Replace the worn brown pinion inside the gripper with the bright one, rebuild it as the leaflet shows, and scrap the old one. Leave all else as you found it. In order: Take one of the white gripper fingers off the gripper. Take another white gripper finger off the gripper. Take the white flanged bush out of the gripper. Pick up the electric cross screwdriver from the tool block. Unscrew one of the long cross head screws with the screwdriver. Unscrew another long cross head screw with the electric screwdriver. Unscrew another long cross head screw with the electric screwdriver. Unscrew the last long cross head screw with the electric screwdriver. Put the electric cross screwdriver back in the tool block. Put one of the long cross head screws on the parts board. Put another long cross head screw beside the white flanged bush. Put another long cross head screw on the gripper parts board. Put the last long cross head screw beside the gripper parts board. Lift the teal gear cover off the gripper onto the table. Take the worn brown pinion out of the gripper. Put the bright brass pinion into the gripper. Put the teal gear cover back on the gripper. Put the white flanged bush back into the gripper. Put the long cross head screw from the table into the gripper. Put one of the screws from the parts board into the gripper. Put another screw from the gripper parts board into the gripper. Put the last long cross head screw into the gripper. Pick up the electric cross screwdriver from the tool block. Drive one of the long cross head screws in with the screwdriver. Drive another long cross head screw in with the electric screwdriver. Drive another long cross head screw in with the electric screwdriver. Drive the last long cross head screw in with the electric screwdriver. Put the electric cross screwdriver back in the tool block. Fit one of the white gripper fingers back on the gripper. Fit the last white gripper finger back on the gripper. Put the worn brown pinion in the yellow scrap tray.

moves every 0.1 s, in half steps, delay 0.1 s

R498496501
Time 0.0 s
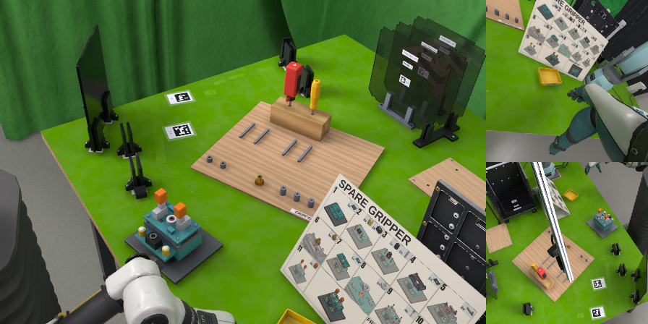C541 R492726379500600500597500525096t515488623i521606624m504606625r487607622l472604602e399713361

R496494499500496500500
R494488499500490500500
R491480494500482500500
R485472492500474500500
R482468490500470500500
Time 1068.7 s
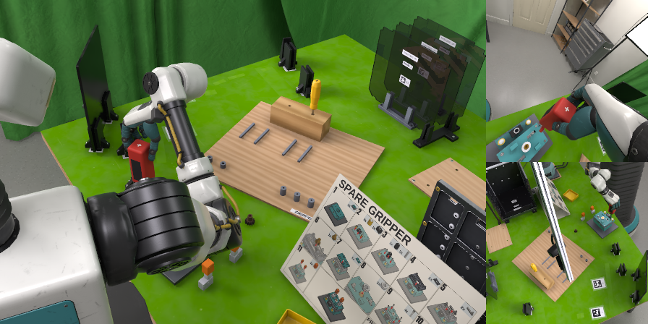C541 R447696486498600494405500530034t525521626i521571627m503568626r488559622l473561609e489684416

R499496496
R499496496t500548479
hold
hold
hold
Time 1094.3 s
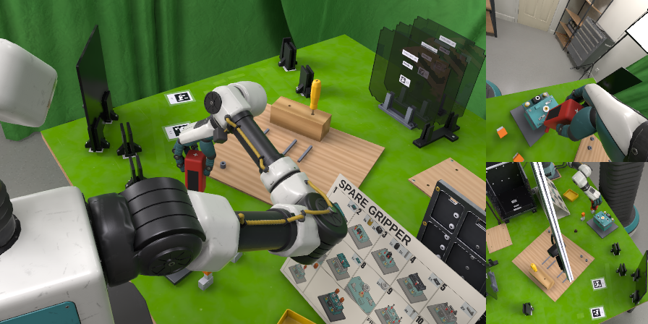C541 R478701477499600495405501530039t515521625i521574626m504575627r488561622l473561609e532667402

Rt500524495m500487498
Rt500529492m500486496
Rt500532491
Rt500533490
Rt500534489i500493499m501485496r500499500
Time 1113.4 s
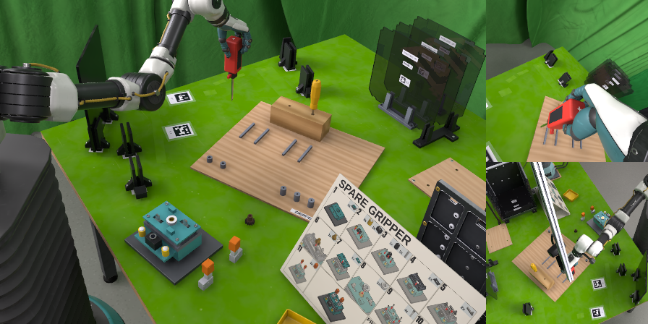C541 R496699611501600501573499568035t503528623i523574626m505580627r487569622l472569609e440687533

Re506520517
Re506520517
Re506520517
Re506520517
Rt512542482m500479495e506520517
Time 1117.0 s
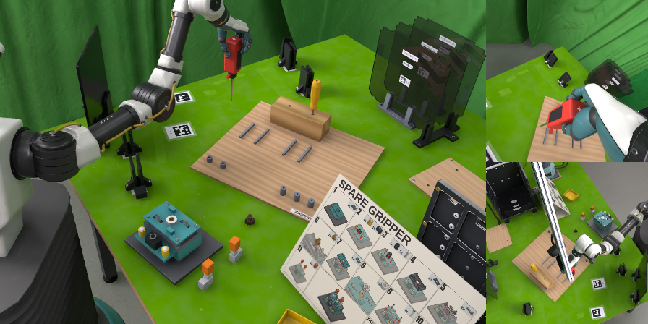C541 R496700611501600501573499568035t505528624i522575626m506580627r488569622l472569609e442709554

hold
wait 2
Rt511542481
B502497500
B510488500
B519476500
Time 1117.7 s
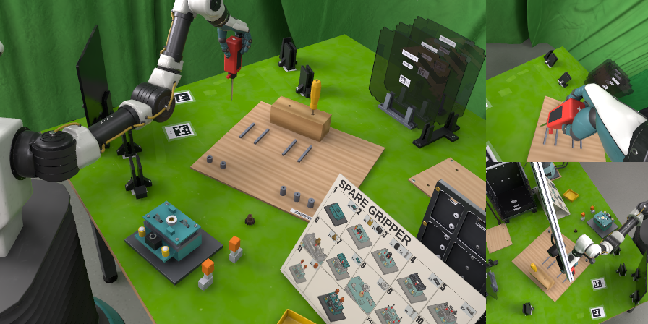C541 R496699611501600501573498568035t505528624i522575626m506580627r488569622l472569609e443710554

B525467500
B526466499
B520474499
B510487500
hold
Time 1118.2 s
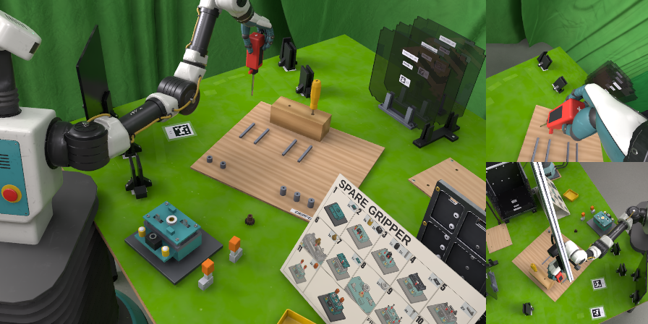C541 R515702622500600500574500568035t504528624i522575626m506580627r487569622l472569609e459710564

hold
hold
hold
hold
hold
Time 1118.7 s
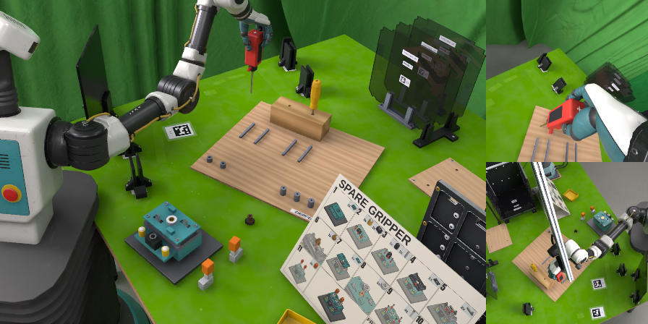C541 R513699621501600501573499568035t504528624i522575626m506580627r488569622l472569609e459710565

hold
R504494493
R518498489
R534500485
R543498486
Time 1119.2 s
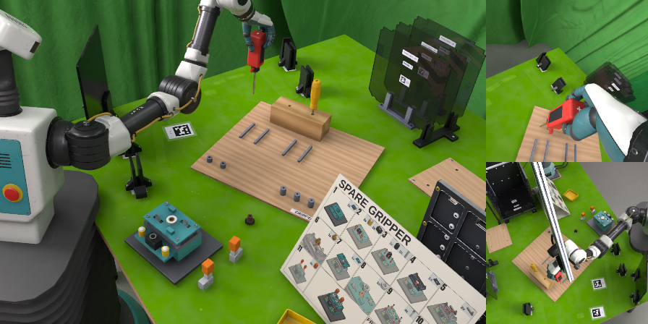C541 R515700621501600501573499568035t504528624i522575626m506580627r488569622l472569609e461709564

R548496484
R547496483
R548494481
R549492482
R549494482
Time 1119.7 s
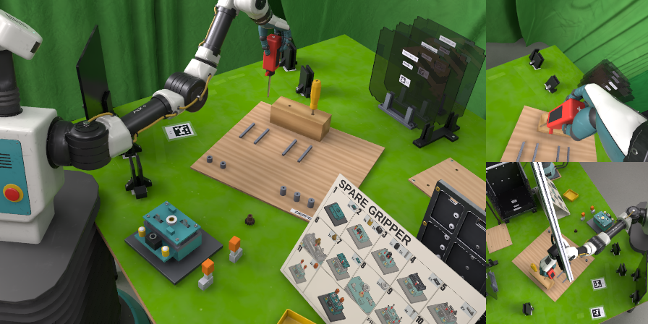C541 R528701618501600501573499568035t504528624i522575626m506580627r488569622l472569609e465704561

R547498483501502498500t510542481
R545502482504504498500
R542504483504506498500
R531504486504504498500
R520500489
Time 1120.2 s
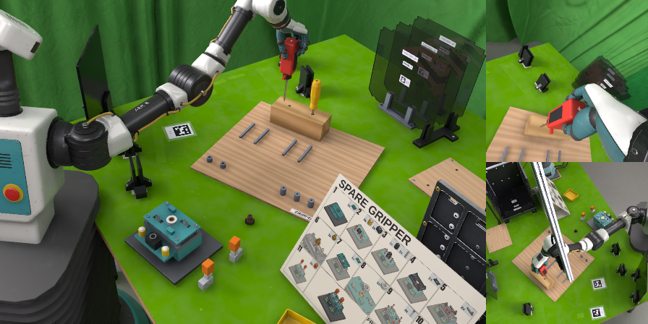C541 R541702614501600502575498566035t503528623i522574626m506580627r487569622l472569609e469697557

R507496492501502498500
R499494495
hold
hold
hold
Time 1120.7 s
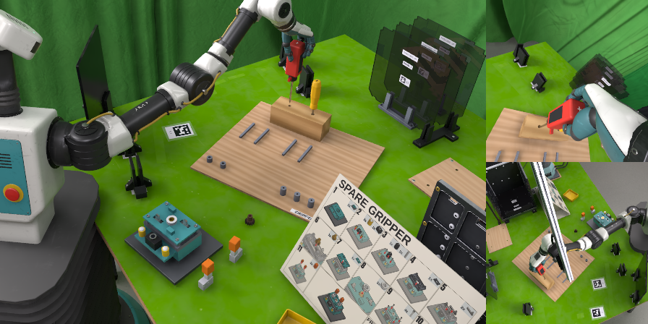C541 R544703613502600503576497565035t503528623i522574626m506580627r487569622l472569609e469695556

hold
hold
hold
R494494494t512542482i499477493m498479494
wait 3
R498496496
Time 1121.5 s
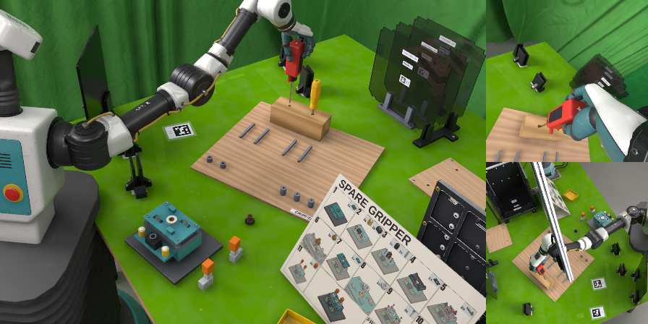C541 R544703613502600503576497565035t504528624i522574625m505580627r487569622l472569609e470696556

R499498497
R500498500
R499498502
R497498501
R495500497
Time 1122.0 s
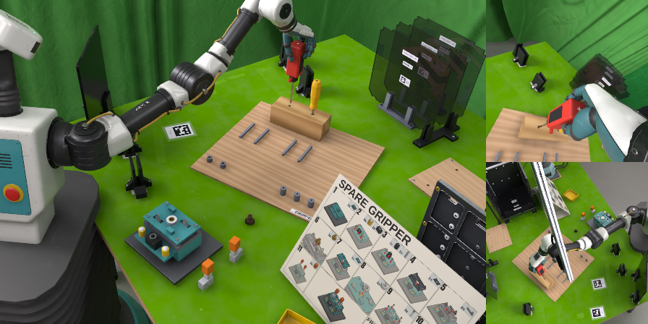C541 R545704614502600503576497565035t504528624i522574625m505580627r487569622l472569609e469694556

R495502497
R496504495
R496504495
R496504495
R495504497
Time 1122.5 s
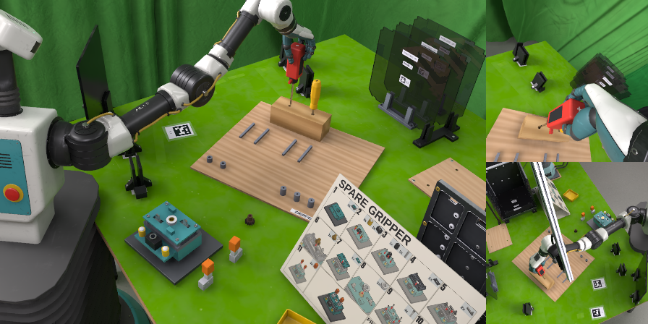C541 R545706614502600503576497565035t504528624i522574625m505580627r487569622l472569609e470697556

R495504497
R496506495
R496506495
R498506496
R497506498
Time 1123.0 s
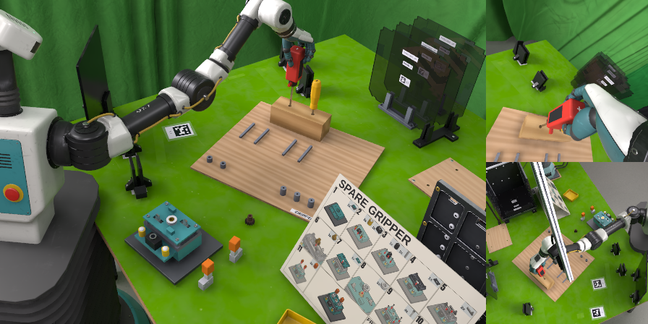C541 R545708614502600503576497565035t504528624i522574625m505580627r487569622l472569609e470700556

R497506498
R496504495
R496504495
R496506495
R496506495
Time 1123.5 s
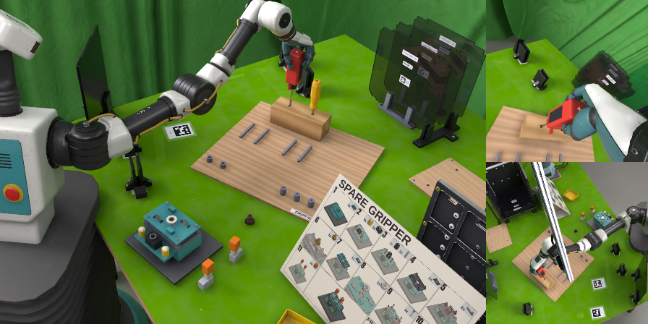C541 R545711614502600503576497565035t504528624i522574625m505580627r487569622l472569609e471703555

R496504495
R495506497
R495506497
R495506497
R495506497
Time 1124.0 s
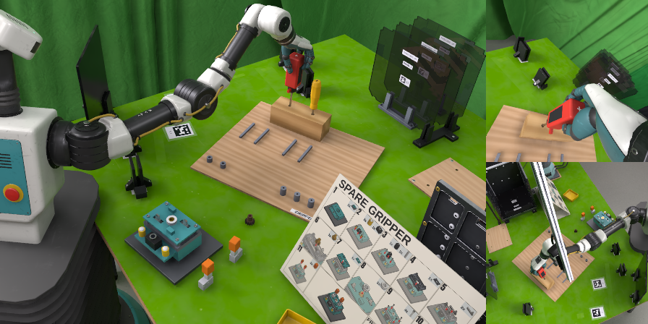C541 R545714614502600503576497565035t504528624i522574625m505580627r487569622l472569609e472707554

R497506498
R498506496
R498506496
R496506495
R496508495
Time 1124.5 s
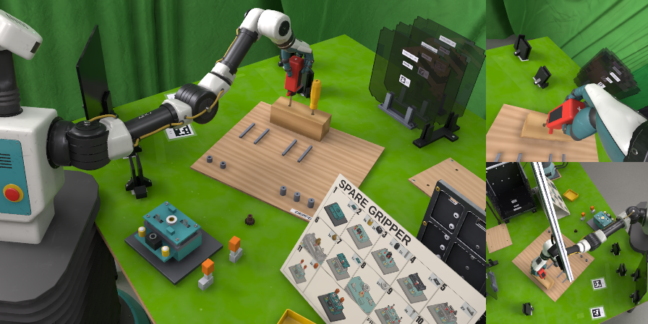C541 R545717614502600503576497565035t504528624i522574625m505580627r487569622l472569609e472710554

R496508495
R498506496
R498504496
R497502498
R495502497
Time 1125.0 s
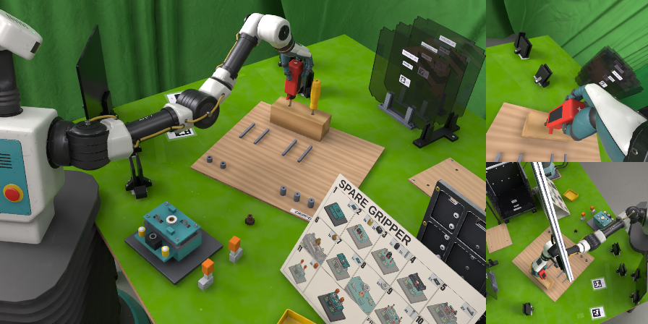C541 R545721614502600503576497565035t504528624i522574625m505580627r487569622l472569609e473713552

R495504497
R498504496
R497502498
R497504498
R497506498
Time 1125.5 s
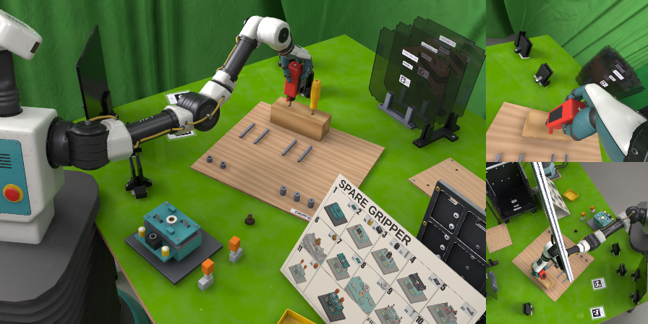C541 R545722614502600503576497565035t504528624i522574625m505580627r487569622l472569609e473715551

R497494498
hold
hold
hold
hold
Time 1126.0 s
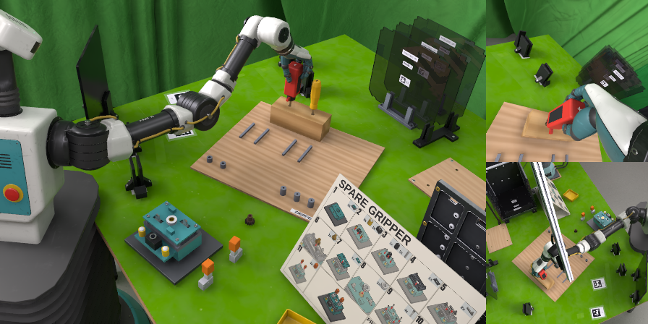C541 R545722614502600503576497565035t504528624i522574625m505580627r487569622l472569609e473714552

hold
R497498498t505525493i499487498m500488498r500499500
Rt500502500i500499500m500499500r500499500
Rt500498500i500502500m500502500r500502500l500502500
Rt500497500i500504500m500504500r500505500l500505500
Rt503488499i500509500m500508499r501510500l500512500
Rt507473499i499522499m499519497r501519500l500518500
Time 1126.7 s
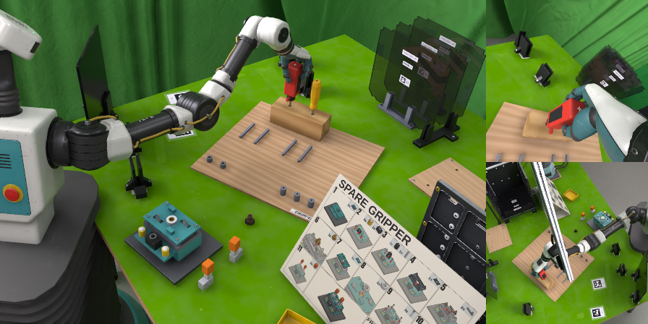C541 R545722614502600503576497565042t504524624i523578626m505583627r487571622l472572609e473714552

Rt508476500i499518500m499516498r500522499l500518498
R496494495t507486500i499508499m499506499r500515499l501511498
Ri499498500m500496500
Rt503500500m500494500
Rl500502500
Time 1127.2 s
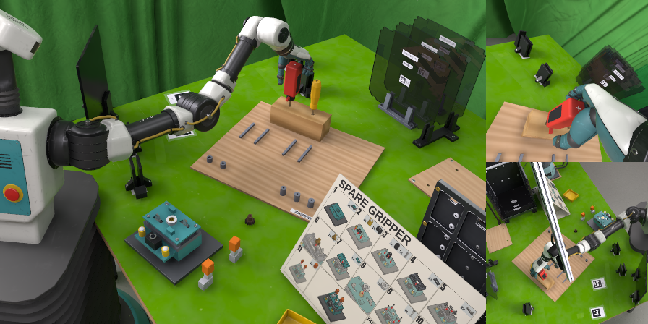C541 R545722614502600503576497565081t513500624i521594625m504596625r488594621l473592608e473715552

hold
Rl499502499
hold
R497494498
R497490498
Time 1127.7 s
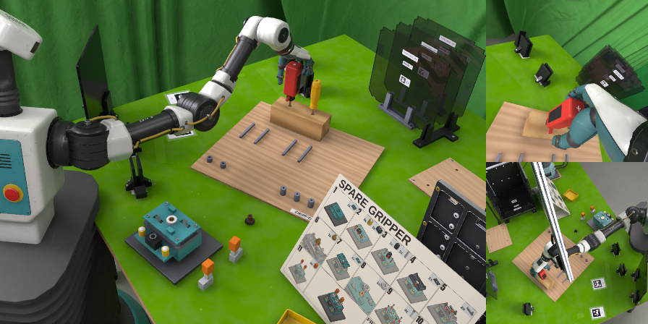C541 R545722614502600503576497565079t515500624i521594625m504594625r488594621l473592608e473715552

R497484498
R497478498
R497472498
R496466495
R496462495
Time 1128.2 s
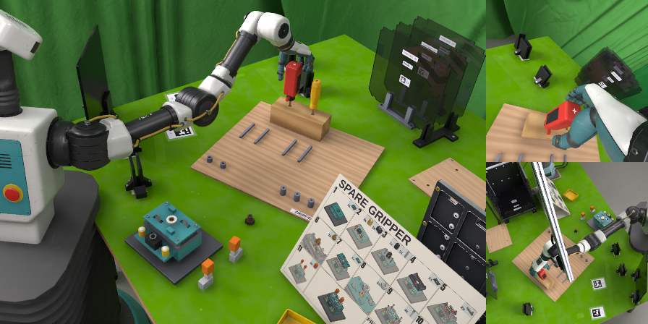C541 R545718614502600503576497565079t515500624i521594625m504594625r488594621l473592608e473711553

R498458496
R497456498
R497458498
R496462495
R496468495
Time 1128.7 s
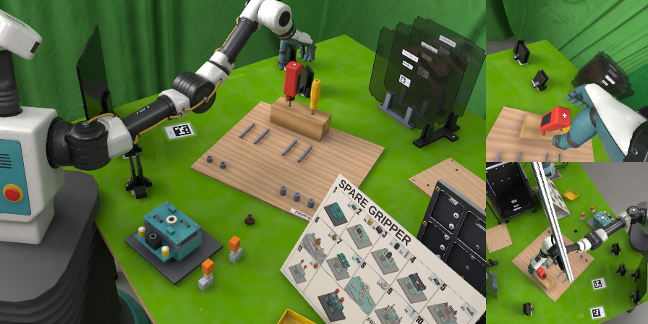C541 R545709614502600503576497565079t515500624i521594625m504594625r488594621l473592608e471702556

R495472497
R495476497
R495482497
hold
hold
